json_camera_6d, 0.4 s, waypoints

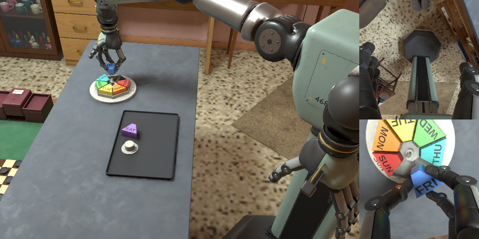R -267 -219 1344, -3 75 66, -92 -28 27, 103, tips 0 -18 145, 23 18 147, 0 103 128, -23 17 146. L 243 150 628, -3 75 67, -70 -49 51, 126, tips 0 76 145, 23 -74 147, 0 -74 147, -23 -74 147. Base. Camera 836, 4 -75 -67
{"right": {"position": [-0.267, -0.219, 1.344], "rotation": [-0.385, 0.603, -0.699, -0.922, -0.280, 0.267], "gripper": 0.103, "thumb": [0.000, -0.018, 0.145], "index": [0.023, 0.018, 0.147], "middle": [0.000, 0.103, 0.128], "ring": [-0.023, 0.017, 0.146]}, "left": {"position": [0.243, 0.150, 0.628], "rotation": [-0.709, 0.452, -0.542, -0.705, -0.489, 0.514], "gripper": 0.126, "thumb": [0.000, 0.076, 0.145], "index": [0.023, -0.074, 0.147], "middle": [0.000, -0.074, 0.147], "ring": [-0.023, -0.074, 0.147]}, "base": [0.000, 0.000, 0.000]}

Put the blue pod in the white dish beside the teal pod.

{"right": {"position": [-0.269, -0.217, 1.348], "rotation": [-0.391, 0.598, -0.699, -0.919, -0.289, 0.267], "gripper": 0.089, "thumb": [0.000, -0.013, 0.143], "index": [0.023, 0.014, 0.146], "middle": [0.000, 0.103, 0.128], "ring": [-0.023, 0.014, 0.145]}, "left": {"position": [0.244, 0.150, 0.628], "rotation": [-0.709, 0.451, -0.542, -0.705, -0.491, 0.513], "gripper": 0.126, "thumb": [0.000, 0.076, 0.145], "index": [0.023, -0.074, 0.147], "middle": [0.000, -0.074, 0.147], "ring": [-0.023, -0.074, 0.147]}, "base": [0.000, 0.000, 0.000]}
